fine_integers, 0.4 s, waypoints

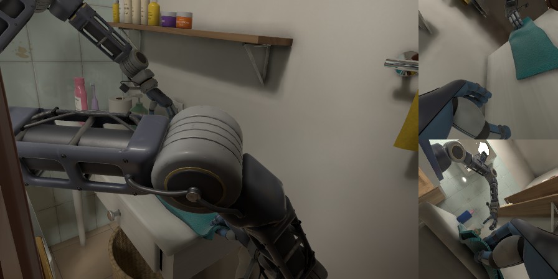R 630 -263 778, 3 79 -61, 2 61 79, 2, tips 12 28 105, 18 44 106, 3 42 107, -10 39 102. L 727 147 892, 3 -1 -100, -53 84 -3, 55, tips 13 -5 104, 17 -73 105, 4 -73 105, -10 -74 103. Camera 259 -616 1200, 63 68 -38, 76 -65 8
62969,-26317,77773,483,28054,13729,226,1245,2822,10530,1830,4405,10610,332,4211,10694,-1008,3871,10161,72680,14696,89207,-8681,29912,-316,5545,1272,-517,10441,1737,-7305,10512,360,-7340,10540,-1031,-7363,10261

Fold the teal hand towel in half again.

62965,-26203,77942,506,28112,13679,0,1686,6286,8779,1520,2338,9574,446,2931,9995,-1001,3676,10020,72682,14689,89218,-8833,29877,-306,5614,1250,-559,10446,1732,-7285,10512,386,-7320,10496,-1028,-7383,10262
